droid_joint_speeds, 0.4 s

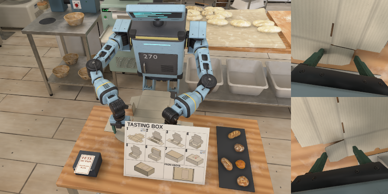R joints 99 23 -97 68 -94 74 -134, 584 -155 49, 0 3 -100, 0 100 3, 81. L joints 86 17 -78 61 66 -85 44, 586 138 17, 0 4 -100, -1 100 4, 96. Torso joints 460. Base. Camera 1544 196 1164, -75 -15 -64, -17 98 -4

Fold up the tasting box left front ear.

[0.00, 0.19, 0.01, 0.10, 0.00, -0.01, -0.09, 0.27, 0.00, 0.00, 0.00, 0.01, 0.00, 0.00, 0.00, 0.12, 0.000, 0.000, 0.001, 0.001]
